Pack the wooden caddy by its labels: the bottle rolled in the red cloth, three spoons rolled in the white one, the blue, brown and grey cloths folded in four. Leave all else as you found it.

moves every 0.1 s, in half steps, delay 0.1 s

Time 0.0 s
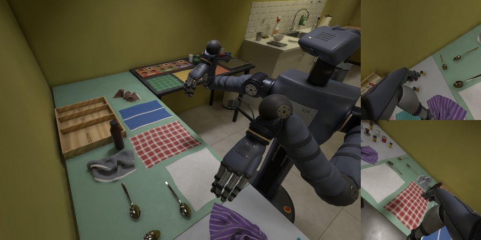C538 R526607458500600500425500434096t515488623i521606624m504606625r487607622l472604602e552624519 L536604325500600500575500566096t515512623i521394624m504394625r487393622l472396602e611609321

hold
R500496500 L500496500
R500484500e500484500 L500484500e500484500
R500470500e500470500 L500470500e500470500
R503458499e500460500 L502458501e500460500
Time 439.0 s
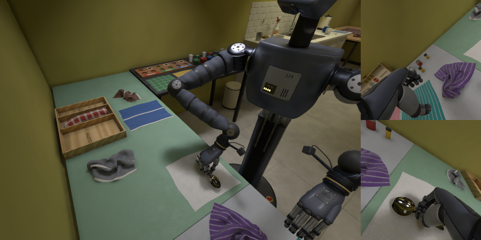C538 R538671379507599492407503464000t516540624i521553625m504552623r490540609l479540559e499595439 L588633310488599488584516551060t515490624i521416626m504416625r488416621l473413609e695590323

R500500500
hold
hold
Rt499493501i502507501m502508502r501495486
Rt499485501i502513501m502516502r501498460
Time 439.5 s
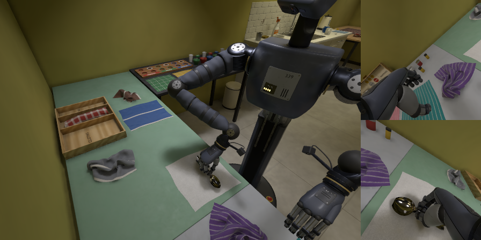C538 R537671378507599492407503464000t516539624i521554625m504554624r490538605l479540559e499595439 L588633310488599488584516551060t515490624i521416626m504416625r488416621l473413609e695590323

Ri503515500
Ri502509500
Ri501504500
Rr499502497
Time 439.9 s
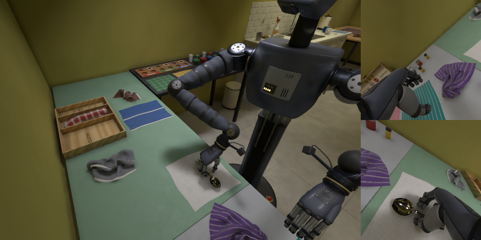C538 R538671378507599492407503464028t515525625i524568625m506568625r490539567l479540559e499595438 L588633310488599488584516551060t515490624i521416626m504416625r488416621l473413609e695590323

hold
hold
Rr500501499
hold
hold
R500502500
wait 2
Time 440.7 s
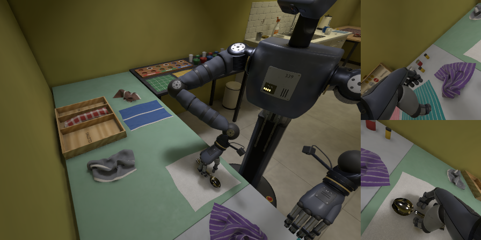C538 R537671378507599492407503464028t515525625i524568625m506568625r490540566l478539559e499595438 L588633310488599488584516551060t515490624i521416626m504416625r488416621l473413609e695590323

hold
R499490502499498502500
R497480501497494505500
R496472503495492509500
R496468507494490511500e494480499
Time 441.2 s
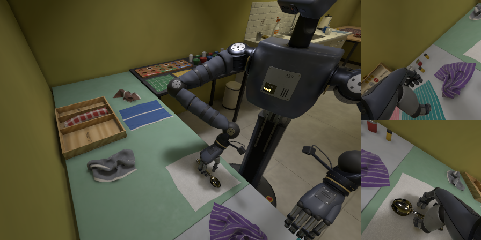C538 R537668379504599491408500461028t515525625i524568625m506568625r490540566l478539559e498593439 L588633310488599488584516551060t515490624i521416626m504416625r488416621l473413609e695590323

R495468513496490512500e490476502
R495472518496490512500
R493476526496490512500
R492478532497490510500
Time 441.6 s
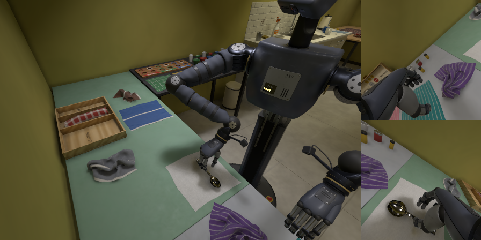C538 R536662382497599487411491454028t515525625i524568625m506568625r490540566l478539559e496589441 L588633310488599488584516551060t515490624i521416626m504416625r488416621l473413609e695590323

R491482534498490508500
R493488535498492508500
R497492528499494506500
R496496521500496504500e495492509
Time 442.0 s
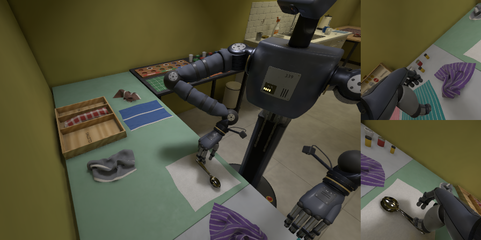C538 R534658390491598485416484448028t515525625i524568625m506568625r490540566l478539559e494587446 L588633310488599488584516551060t515490624i521416626m504416625r488416621l473413609e695590323

R497498510
hold
hold
hold
Rt500496500i500506501m500502500r500500501
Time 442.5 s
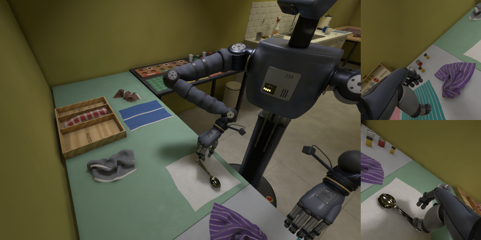C538 R533658391490598485416483448028t515525625i524568625m506568625r490540566l478539559e493586447 L588633310488599488584516551060t515490624i521416626m504416625r488416621l473413609e695590323

Rt500485502i499517503m500512502r500498512l501498506
Rt500472501i498529501m499525502r498512541l501500526
Rt500469498i497529498m498532500r497541553l497523546
Rt500478496i498519496m498525498r497564539l492558538
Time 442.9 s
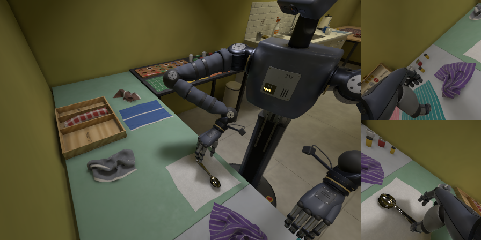C538 R533658391490598485416483448089t515495625i522600626m505598627r487564617l478549600e493586447 L588633310488599488584516551060t515490624i521416626m504416625r488416621l473413609e695590323

Ri499509497m499514498r500548515l492562515
Rr501529500l497537498
Rr500512498l500513495
Rl500506497
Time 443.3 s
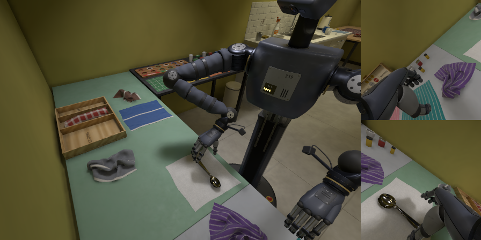C538 R533658391490598485416483448096t515488623i521603625m504606626r488605622l472600605e493586447 L588633310488599488584516551060t515490624i521416626m504416625r488416621l473413609e695590323

R499500502t500510502i500496501m500495500r500496499l500498501 L497500505t500505500i500496500m500496500r500495500l501499500
R499500506503498499500i500491501m500488500r500488500l500497502 L489502521501502498500t500510500i500490500m500490500r500490500l500491498
R499500511t500509501i500493500 L480506542504504497500
R496500516505496498500t500503501i500505499m500502500r500498500 L469512563505506496500
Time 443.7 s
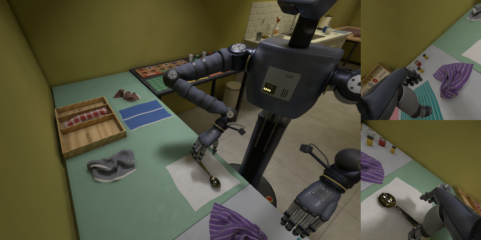C538 R533658392491599486417485446081t515498625i521593627m504596626r487595622l472598606e493585448 L585634316490599490586514550078t515499625i521407626m504406625r488406621l472405607e692593323

R498502521509494496500t500508501i500503499m500503500r500499500l500498501 L461518579505506494500r500498500
R500504525509494496500t500501500i500501499m500498500l500498501 L461524583505508494500t500501500
R500506525509494496500i500498499m500496500 L464528583505508494500
R503506524509494496500t500497499i500500498m500496500 L466532582505508494500
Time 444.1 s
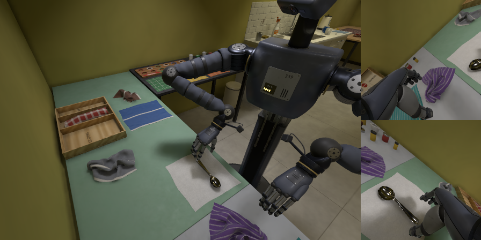C538 R533659397494600492419491442079t515501625i521593628m504596626r487595622l472596607e491583452 L578639333493600494588509546080t515501624i521406626m504406625r488405621l472405607e679606323

R503506524508494497500t500504500i500507498m500500499 L468534578505508494500
R504508527506494497500t501512501i500501500m500498500 L470538575505508494500
R506510528507494495500t500499500i500500499m500499500e498510538 L471540573505506494500e447542520
R508512529507492495500i500498499e498514542 L474544572505506496500e451540524
